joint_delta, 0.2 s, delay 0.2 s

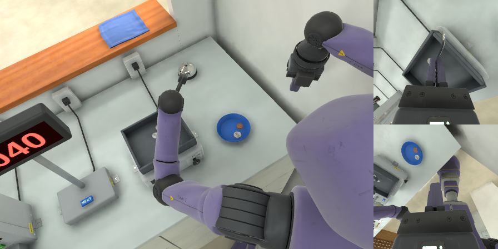R joints 118 -7 -92 55 -67 93 61, 381 96 297, 5 9 -100, 5 -100 -8, 0. L joints 12 50 23 105 33 -104 -26, 330 449 151, 32 34 -89, -18 -89 -41, 2. Torso joints 405. Camera -67 166 827, 46 27 -85, 27 -95 -15

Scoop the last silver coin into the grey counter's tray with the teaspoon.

R499500499501500499500500 L603588381535684446600498
